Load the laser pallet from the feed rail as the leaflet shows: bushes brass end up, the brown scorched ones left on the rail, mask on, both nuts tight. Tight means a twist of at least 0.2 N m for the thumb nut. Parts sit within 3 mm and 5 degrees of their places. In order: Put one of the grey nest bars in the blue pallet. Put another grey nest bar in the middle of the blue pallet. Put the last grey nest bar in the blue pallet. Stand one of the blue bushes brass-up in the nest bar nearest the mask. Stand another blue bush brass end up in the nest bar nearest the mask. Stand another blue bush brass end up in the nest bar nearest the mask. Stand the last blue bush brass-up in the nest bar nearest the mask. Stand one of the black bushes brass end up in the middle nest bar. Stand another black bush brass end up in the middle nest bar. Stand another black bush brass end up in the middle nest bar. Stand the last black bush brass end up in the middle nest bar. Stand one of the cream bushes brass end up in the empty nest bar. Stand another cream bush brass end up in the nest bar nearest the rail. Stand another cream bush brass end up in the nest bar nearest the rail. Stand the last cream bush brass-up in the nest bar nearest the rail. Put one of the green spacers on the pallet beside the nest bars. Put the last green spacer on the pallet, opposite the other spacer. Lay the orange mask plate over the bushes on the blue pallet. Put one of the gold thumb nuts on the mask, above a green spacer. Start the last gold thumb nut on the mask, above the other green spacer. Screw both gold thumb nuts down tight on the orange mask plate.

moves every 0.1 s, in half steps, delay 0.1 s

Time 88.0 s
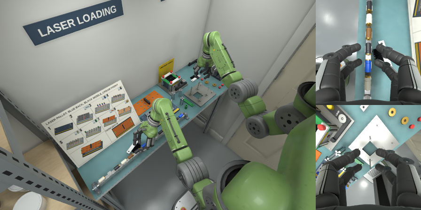C552 R574682450500600505600500497030t519477646i518523646m482523646r482477646e602643379 L480704340457581461433500574030t518523647i518477647m482478646r482522646e536668294

L486494489533502467500
L487496487540504458500
L491494486545504451500
L496494489546502450500e466496472
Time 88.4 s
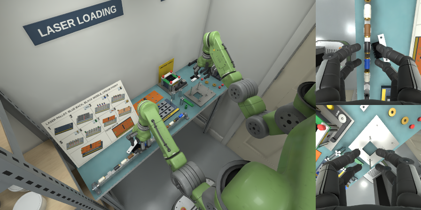C552 R574682450500600505600500497030t519477646i518523646m482523646r482477646e602643379 L478703339482597486434499575030t518523647i518477647m482477646r482523646e532668289

L499498492544502448500
L498506493540500450500
L496520495537498455500
L498536496529496465500
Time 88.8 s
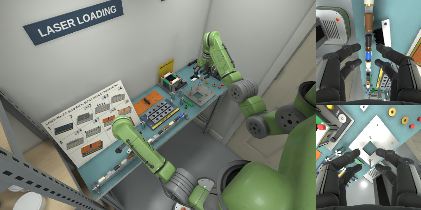C552 R574682450500600506600500497030t519477646i518523646m482523646r482477646e602643379 L478704339519597517434499575030t518523647i518477647m482477646r482523646e525668283

L500546497521496476500
L500540497511498486500
L502528497
L504514498
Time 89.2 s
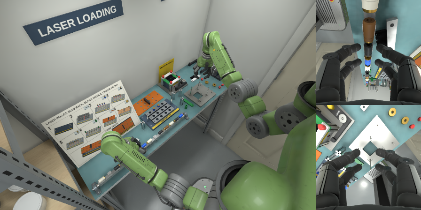C552 R574682450500600506600500497030t519477646i518523646m482523646r482477646e602643379 L478713339534589530433501574030t518523647i518477647m482477646r482523646e520676280

L504504498502500501500
hold
L500500497
Lm500503501r500497501
hold
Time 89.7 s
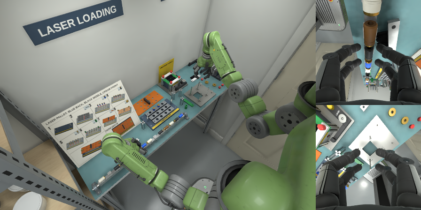C552 R574682450500600505600500497030t519477646i518523646m482523646r482477646e602643379 L479714339534589531433500574030t518523647i518477647m482477646r482523646e521678280

hold
Lm500503501r500497501
Lm500503500r500496500
Lm500504500r500496500
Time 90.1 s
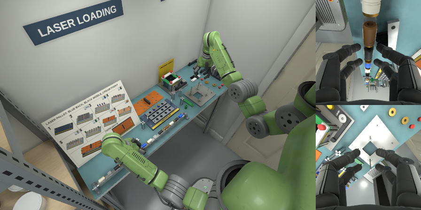C552 R574682450500600506600500497030t519477646i518523646m482523646r482477646e602643379 L479714339534589531433500574030t518523647i518477647m482480647r482520647e521678280

Lm500505500r500495500
Lr500495499
Lm500505499r500495499
Lm500506499r500494498
